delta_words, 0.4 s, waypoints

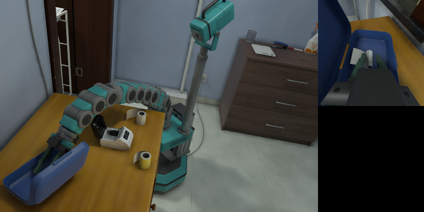R -306 747 614, -39 64 -66, -86 0 51, 32. Camera 1539, 8 56 83, 99 -14 0

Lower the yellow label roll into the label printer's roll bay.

R right 51 up 131 away 52 tipnear 3 cw 7 tipleft 2 open 43
